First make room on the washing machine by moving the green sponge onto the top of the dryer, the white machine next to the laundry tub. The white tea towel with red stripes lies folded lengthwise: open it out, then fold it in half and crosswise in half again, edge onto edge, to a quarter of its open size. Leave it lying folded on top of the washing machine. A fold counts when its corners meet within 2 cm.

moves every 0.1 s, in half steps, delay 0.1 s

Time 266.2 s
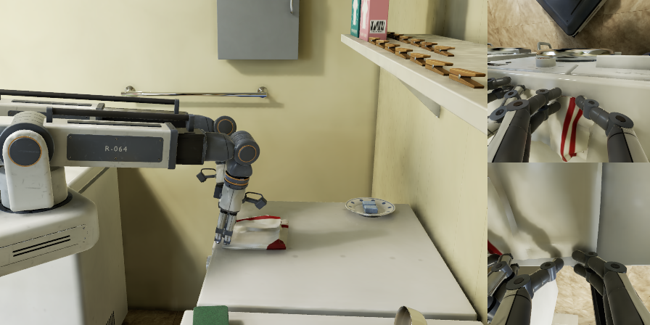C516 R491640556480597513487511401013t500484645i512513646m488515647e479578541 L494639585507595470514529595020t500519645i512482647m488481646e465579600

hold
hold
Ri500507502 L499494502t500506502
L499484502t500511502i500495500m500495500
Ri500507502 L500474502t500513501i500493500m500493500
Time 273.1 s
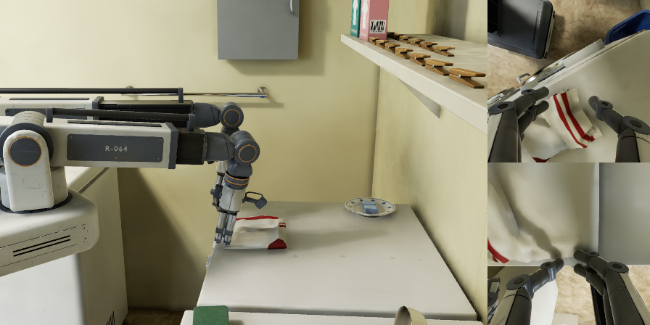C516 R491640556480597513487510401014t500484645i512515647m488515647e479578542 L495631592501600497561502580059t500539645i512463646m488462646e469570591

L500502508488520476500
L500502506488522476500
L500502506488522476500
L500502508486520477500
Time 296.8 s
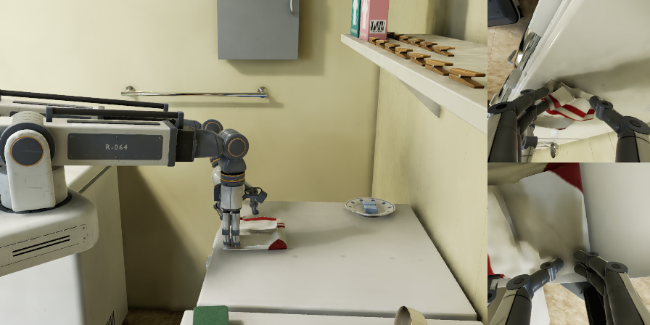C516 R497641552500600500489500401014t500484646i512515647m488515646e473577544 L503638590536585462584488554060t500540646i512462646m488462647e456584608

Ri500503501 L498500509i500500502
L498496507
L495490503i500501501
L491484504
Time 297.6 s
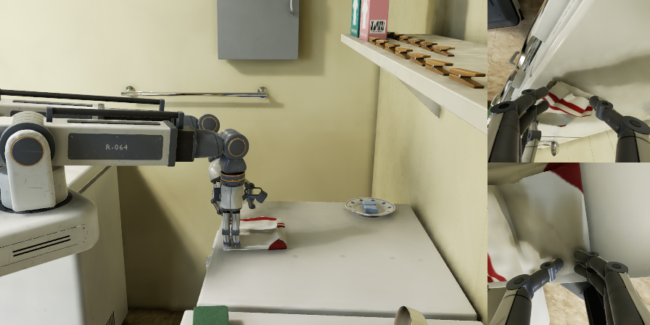C516 R497641552500600500489500401014t500484645i512515647m488515647e473577544 L500635592537585462584487553060t500540646i512462647m488462647e453580609

L492494502
Rm500502501 L498496500
Ri500503501
hold
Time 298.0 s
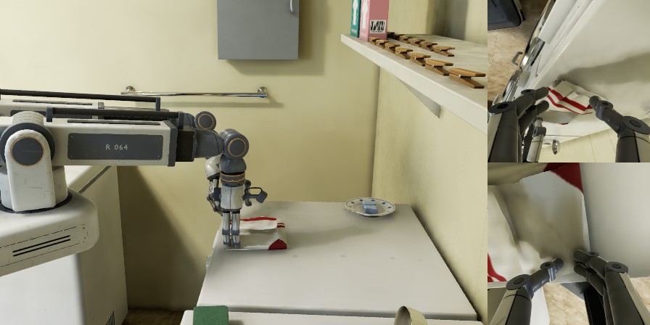C516 R497641552500600500489500401014t500484645i512515647m488515647e473577544 L498633592537585462584487553060t500540646i512462647m488462647e451579609

hold
R498500500 L498496500
R498496500 L498494500
R498490500 L500490500
R498482499 L500488500
R497474495t500501500i500501500m500500499 L500486498501498504500
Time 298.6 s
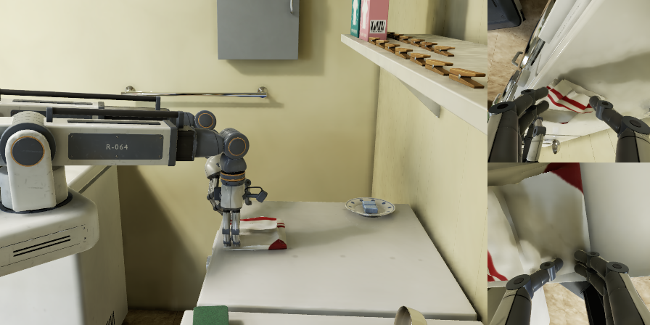C516 R497640552500600500489500401017t500482646i512516647m488516647e473576544 L498632593537585462584487553060t500540646i512462647m488462647e451578609

R497470488t500498499i500502499m500503499 L500484498504492507500t500504500i500496500m500495500
R497464478t500489499i500510499m500511499 L501484496507486511500t500512500i500487500m500487500
R495460470t500481500i500518500m500519500 L500484494508480516500t500520500i500479500m500479500
R493456465t500475500i500525500m500525500 L502484491509476520500t500521500i500479500m500479500
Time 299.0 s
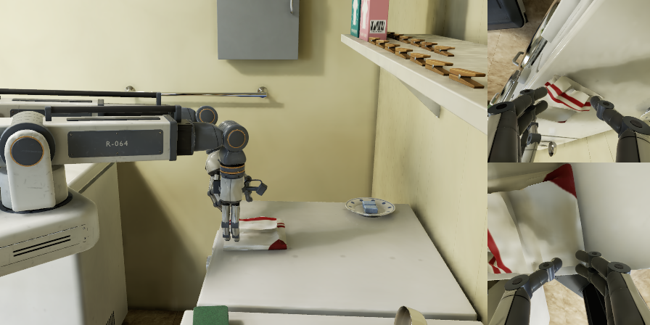C516 R496634550500600500489500401022t500480646i512519647m488519647e473572542 L498630592535588466581490557068t500543646i512458647m488458647e452575607

R492454461t500478500i500523500m500523500 L502484491512474522500t500515499
R494454460 L504484491512472524500m500493499
R497468472 L502486493512474522500
R497484488498500500500 L503490495508484515500t500501500
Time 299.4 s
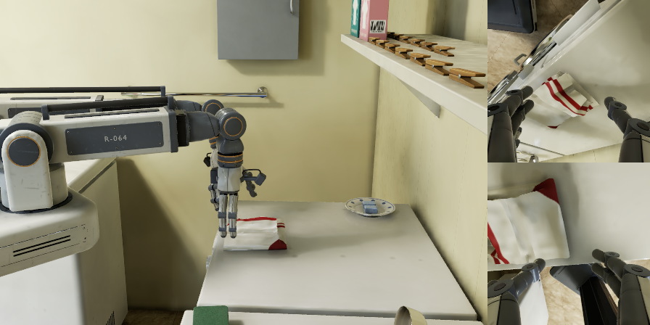C516 R495625542500600501489501401074t500454646i512545647m488544647e471565536 L499627591525594479570497571108t500564646i512438647m488438647e458569600

L500494498
R498498500t500499500m500501500
Lt500499500
hold
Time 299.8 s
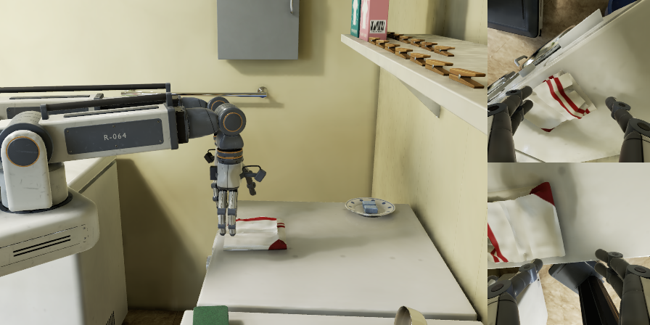C516 R495624541500600500489500401079t500451646i512547647m488547647e471563535 L499626590521597484565499576110t500565645i512438647m488437646e461567597

hold
L504498509498504500500
L513496517498510500500
L524492531496520501500
L533490541497526503500
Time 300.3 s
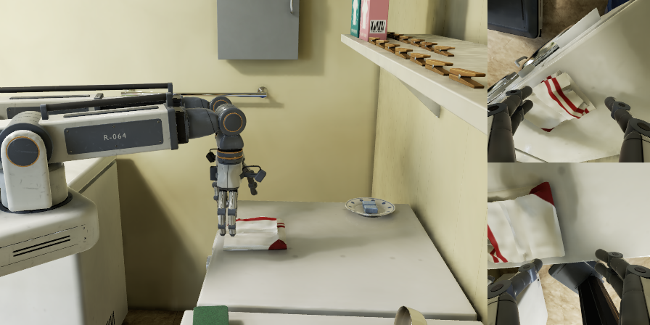C516 R495624541500600500488500401079t500451646i512547647m488548647e471564535 L500626592520596482567500574109t500564645i512438647m488437646e463567599

L539490550497530503500
L538490546497530503500
L528490536497522503500
L517492525496514501500
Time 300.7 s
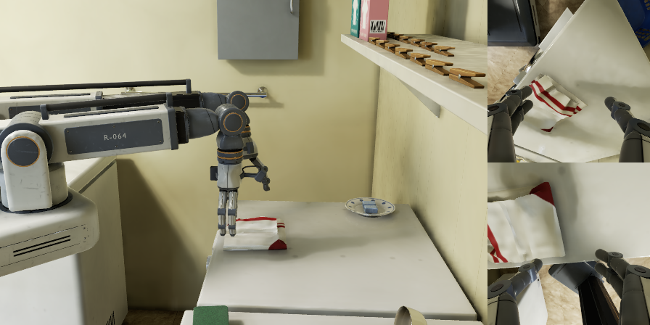C516 R495624541500600500489500401079t500451646i512547647m488548647e471564535 L509624602512596476582504557109t500564645i512438647m488437646e478566612

L507494513498508500500
hold
hold
hold
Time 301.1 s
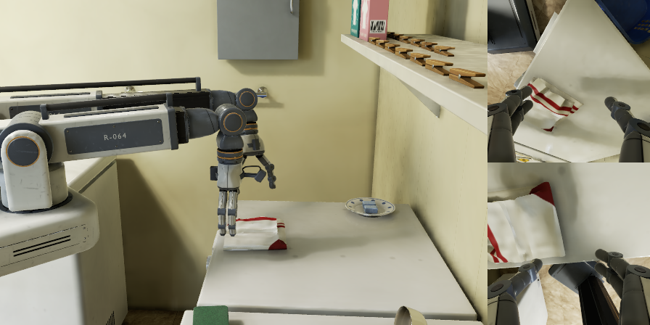C516 R495624541500600500489500401079t500451646i512547647m488548647e471564535 L511624604510596474585505553109t500564645i512438647m488437646e480566615

hold
hold
hold
L498496499
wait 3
R500496502500496500500t500508500i500492500m500492500 L497496503
R504496507500488500500t500512500i500488500m500488500 L494496508
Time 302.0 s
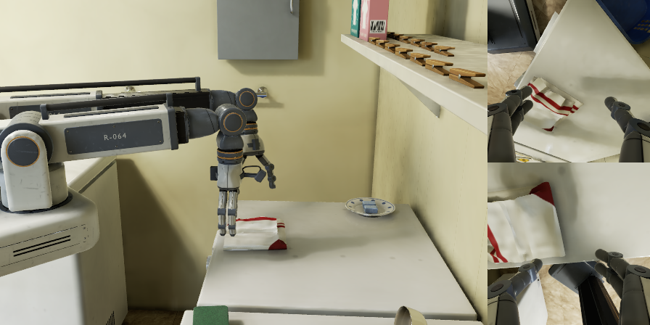C516 R495624541500600500489500401079t500451646i512547647m488548647e471564535 L510623604510596474585505553109t500564645i512438647m488437646e479566614

R507496513502478500500m500488500 L489492515
R511496518501470498500t500510500i500488500m500488500 L486490520
R512496522501466498500t500511500i500488500m500488500 L485490522
R512496524501464498500t500512500i500488500m500488500 L483490523
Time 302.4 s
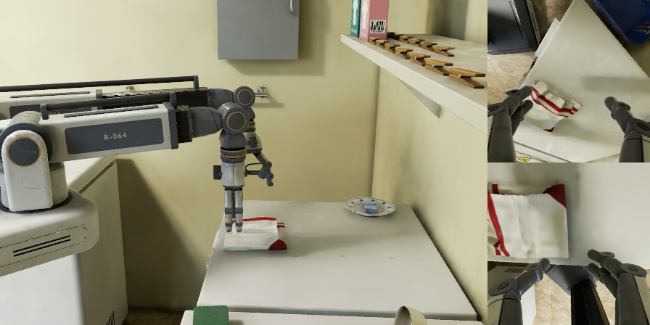C516 R498623544500600500509500400049t500466646i512532647m488532647e473563538 L508622608510596474585505553109t500564645i512438647m488437646e477565618

R514496521501462498500t500503499i500498499m500498499 L484488525
R514496521501462498500t500506499i500495499m500495499 L486488524
R514496521501462498500t500502500i500499500m500499500 L486490524
R514494523500462500500t500506499i500495499m500496499 L483490523
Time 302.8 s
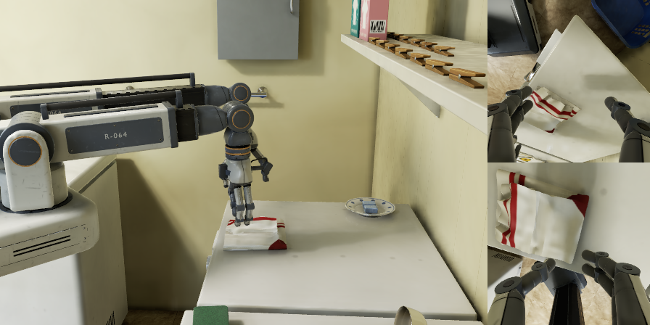C516 R501623548501600501533501405037t500473645i512526646m488526646e476563540 L506621613510596474585505553109t500564645i512438647m488437646e475563621

R516494523500462500500t500507498i500494499m500495499 L483490523
R516496521501462498500t500501500i500499500m500499500 L483490523
R514496521501464498500t500502500i500498500m500498500 L484490525
R512496522501464498500t500499501i500501501m500501501 L484488525
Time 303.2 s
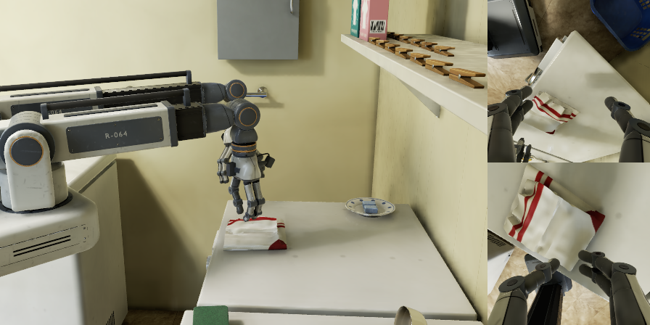C516 R504623553501600502557501418028t500478644i512522646m488523646e479563544 L503619618510596474585505553109t500564645i512438647m488437646e472562625

R514496523501462498500t500498501 L485488522
R513498526501462498500t500498501 L487490522
R512500530502462500500 L486492520
R511504534502462500500 L486492518
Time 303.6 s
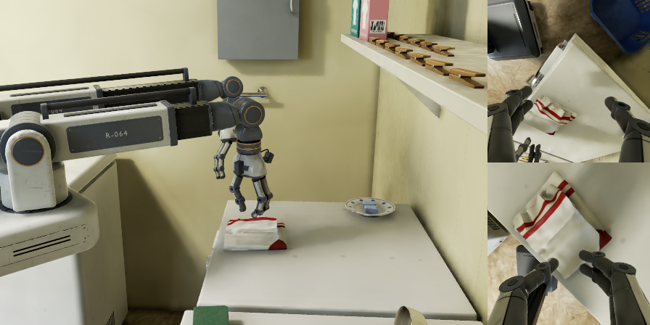C516 R507623558502600503577501437030t500476645i512523647m488524646e482562548 L500618622510596474585505553109t500564645i512438647m488437646e470561629

R511506536501464498500 L487492516
R510508539501464498500 L487494516
R510508539501462498500 L487494516
R510508539502462500500 L487494516
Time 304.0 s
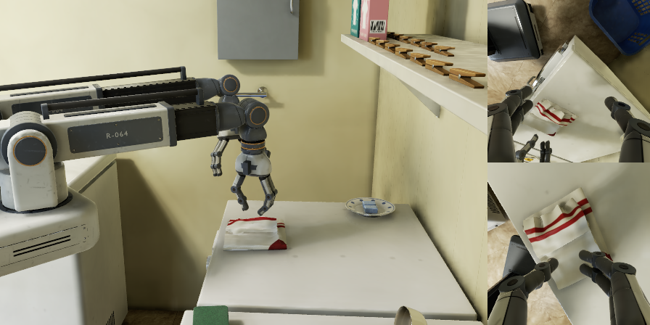C516 R510625567501600504593500463030t500476646i512523647m488524646e486564555 L497617626510596474585505553109t500564645i512438647m488437646e467560633

R512508538502462500500 L487494516
R510508541501462498500 L487494516
R510508539501464498500 L487494516
R510508539501464498500 L487494516
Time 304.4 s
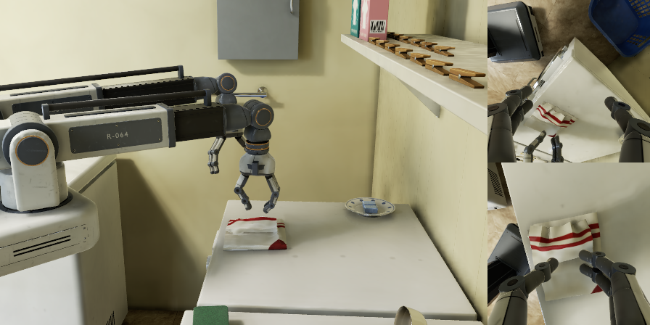C516 R513627575501600505599500487030t500476646i512523647m488524646e489566560 L495616629510596474585505553109t500564645i512438647m488437646e466559635

R512508538501462498500 L487494516
R512506538501462498500 L487494516
R509506537502464500500 L487494516
R509506535502468500500 L489494513
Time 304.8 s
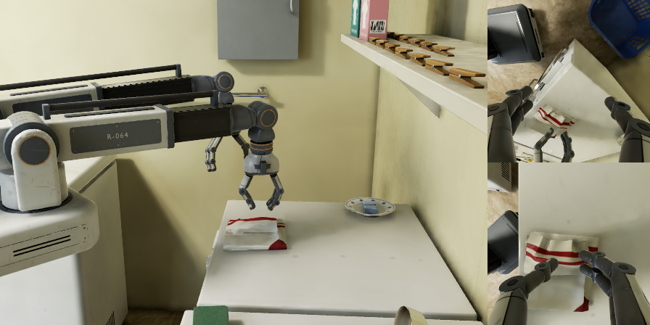C516 R515629583500600506599499514030t500476646i512523647m488524646e492567567 L493615633510596474585505553109t500564645i512438647m488437646e464559638

R507504527502476500500 L490496511
R504502517502482500500 L493496506
hold
hold
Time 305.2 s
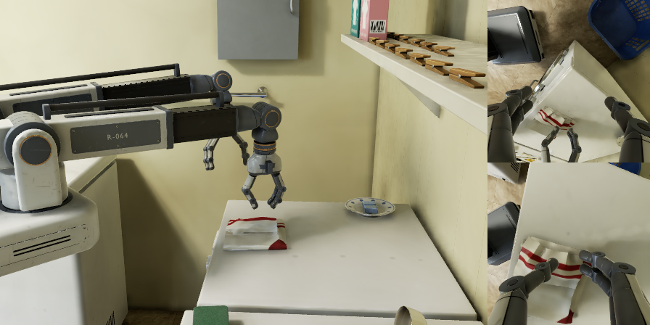C516 R517630588499600507595499530030t500476646i512523647m488524646e495569572 L492615635510596474585505553109t500564645i512438647m488437646e463558640

hold
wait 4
R494508500501500498500t500502500i500499500m500499500
R488520501503498497500t500506498i500496499m500496499
R490530501t500502500i500499500m500499500
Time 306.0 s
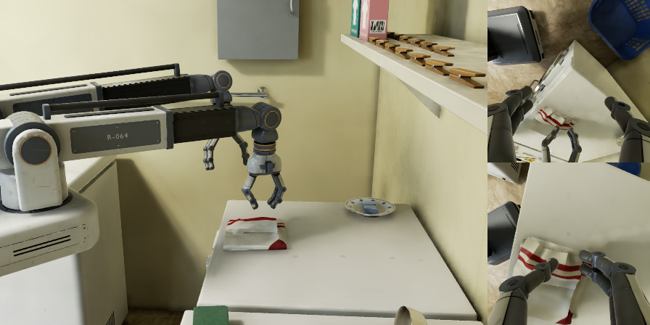C516 R517631588499600508595498530030t500476646i512523647m488524646e495569572 L492615635510596474585505553109t500564645i512438647m488437646e463558640

R496532499t500499500m500499500
R498528499t500498501
R498522499
R498516500
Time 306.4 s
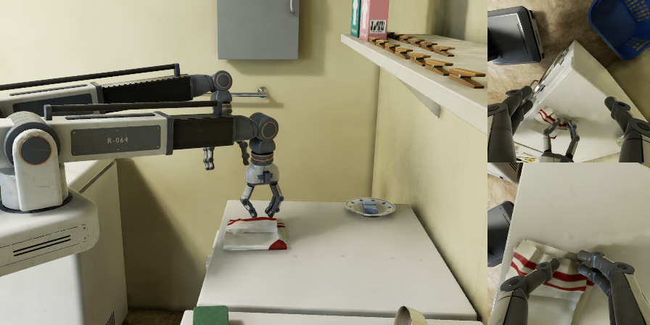C516 R516638588500600509595497531027t500478645i512521646m488522646e493575571 L492615635510596474585505553109t500564645i512438647m488437646e463558640

R498510500
hold
R498500499
hold
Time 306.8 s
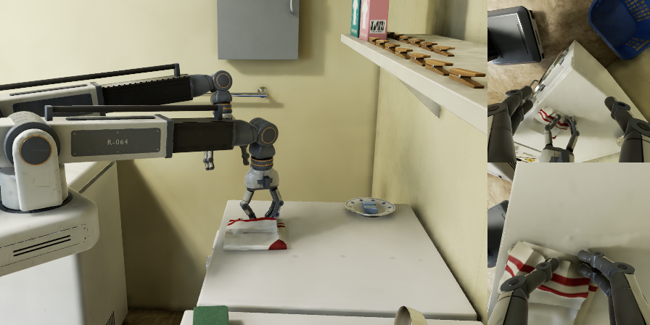C516 R516641588500600509595497531027t500477646i512522646m488522646e493577571 L492615635510596474585505553109t500564645i512438647m488437646e463558640

hold
Rm500500501
R498500500500500502500t500497500i500502500m500503501
R500500500
R502500500500502502500t500494500i500504500m500505501
R504500501t500494500i500504500m500507501
R506500500500502502500t500494500i500504500m500509501
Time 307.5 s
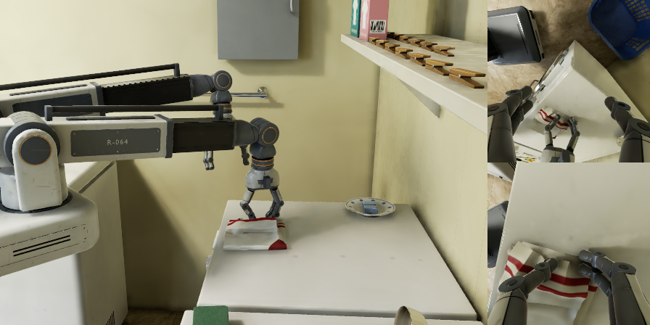C516 R516641589499600509595498530031t500475646i512523647m488522646e494577571 L492615635510596474585505553109t500564645i512438647m488437646e463558640

R506500500t500493500i500505500m500512501
R506500500500502500500t500494500i500504500m500513501 L498498500
R506500500500502500500i500505500m500514501
R504500501t500499500m500512501
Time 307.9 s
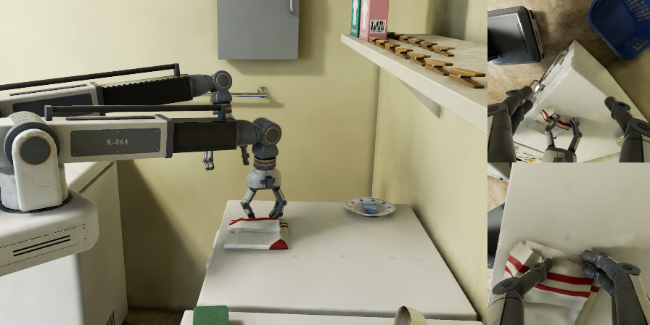C516 R517641589499600509596498529044t500467645i512529647m488529646e496577572 L492615635510596474585505553109t500564645i512438647m488437646e463558640

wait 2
R500500500
hold
Rm500506501
hold
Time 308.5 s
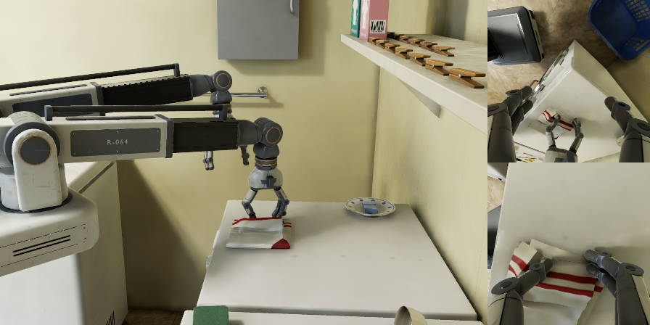C516 R518641589499600509596498529048t500468645i512532647m488534646e496577572 L492615635510596474585505553109t500564645i512438647m488437646e462558640

Rm500505501
R500498498501500498500t500498500
R498496499500500494500
R498494499m500504501
R498496500t500498501m500501501
R504496501t500502500i500498500m500498500
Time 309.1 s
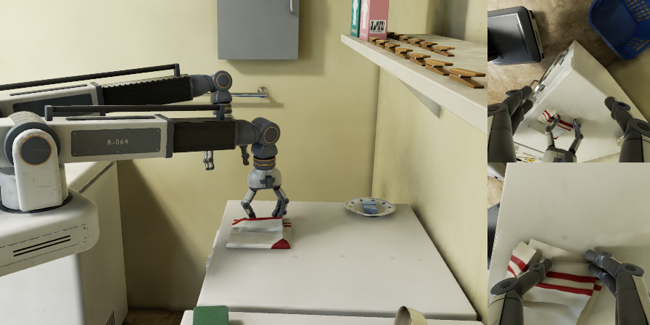C516 R518640589502600509596496529051t500467645i512532647m488537647e495577572 L492615635510596474585505553109t500564645i512438647m488437646e463558640

R506498500t500507499i500495499m500493499
R509498502t500512497i500491498m500490498
R509498502t500511498
R509496502t500506499i500495499
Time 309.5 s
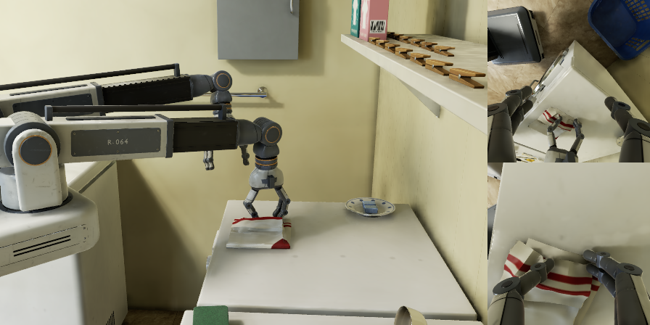C516 R519640589502600509596496529041t500472644i512528646m488532646e496577572 L492615635510596474585505553109t500564645i512438647m488437646e462558640

R509496502i500498501
R508496500t500499501
R506496500
Rm500500501
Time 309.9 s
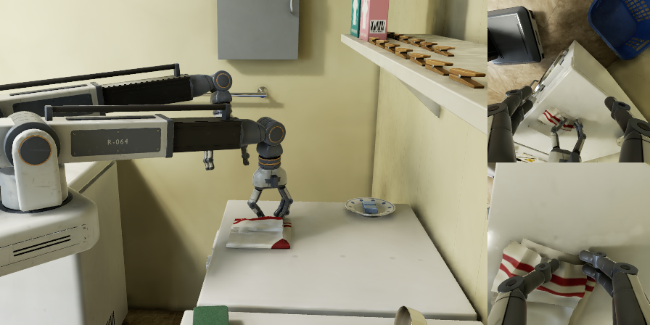C516 R522640590502600509596496529030t500478644i512523646m488527646e498577573 L492615635510596474585505553109t500564645i512438647m488437646e462558640

Rt500499501
R498498499t500499501
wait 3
R498492499 L499498494500500498500t500492500i500508500m500509500
R498488499 L499500490499500496500t500488500i500511500m500512500
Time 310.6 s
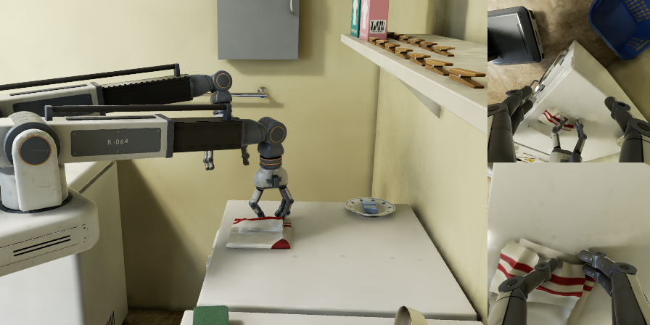C516 R522640590502600509596496529032t500476645i512523646m488528646e499577573 L492615635510596474585505553109t500564645i512438647m488437646e462558640

R498480499 L502502485499500494500i500511500m500512500
R498476500t500495500i500505500m500501500 L503504481499500494500t500493500i500511500m500512500
R498474500t500491500i500509500m500504500 L503506479496500493500t500496500i500511500m500512500
R498474500t500504500i500497500m500496500 L502506477496500493500t500496500i500511500m500512500
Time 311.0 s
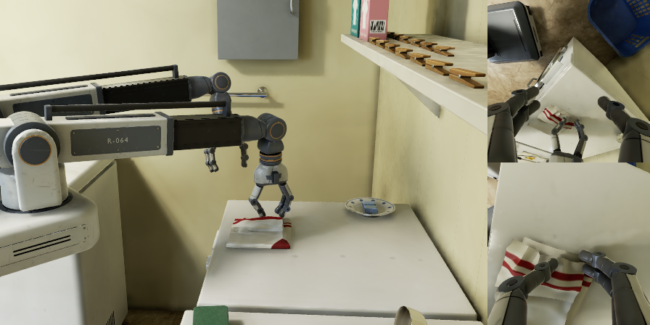C516 R522637590502600509596496529033t500475645i512524646m488528646e499575573 L493616632513595473585503553085t500552645i512449647m488450646e461560638

R500476498503502503500t500511500i500489500m500488500 L504506476496500491500t500494500i500512500m500512500
R500482498504502509500t500512500i500489500m500488500 L506506474496500491500t500492500i500512500m500512500
R501490498505502513500t500505500i500490500m500489500 L505508472496498493500t500491500i500512500m500512500
R502492500508500515500t500504500i500496500m500495500 L505508472498498492500t500491500i500512500m500512500
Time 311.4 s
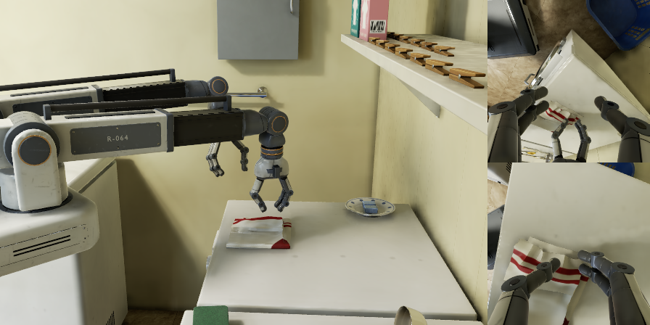C516 R522633590499599511596498528022t500481645i512519646m488520647e500571572 L494618627519594470585500553066t500546646i512463647m488464647e459562635

R502492500508500516500i500499500m500499500 L504508474498500492500t500489500i500512500m500512500
R501492498508502516500t500511497i500494498m500493498 L504508474496500493500t500488500i500511500m500510500
R501492498506502517500t500503499i500498499m500497499 L506508474496500493500t500488500i500506500m500505500
R502492500506500517500t500508497i500493498m500492498 L505506472496500493500t500488500i500505500m500503500
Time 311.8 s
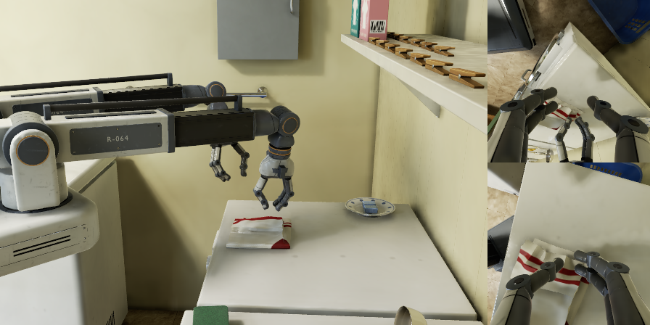C516 R523632590488598516596507527013t500485645i512515646m488515646e507571570 L496620622524592468585496553040t500534646i512476647m488478647e458565631

R502494500508500516500t500496502i500501501m500501501 L505506472496500491500t500499500
R501494498508502515500m500502501 L505508472496500491500t500497499i500505499m500505499
R501494498505502513500t500495502 L505510472498500492500t500497500i500501500m500501500
R500494500504500509500i500502501 L505510470498500492500t500494499i500503499m500502499
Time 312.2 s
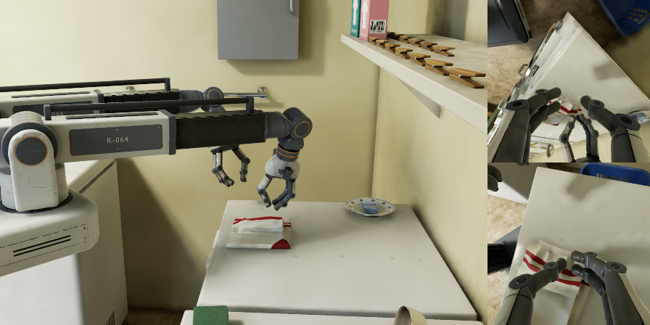C516 R523631590477595521595517527008t500487645i512512646m488512646e514572568 L497622616529589466584493553028t500527646i512481647m488481646e456568627

R500496500503500505500 L507510469496500493500t500498500i500499500m500499500
R498496499 L506510467496500493500t500499500i500500499m500500501
L508510465496500493500t500497499i500502499m500502500
L508510465498498492500t500499500i500499500m500499500
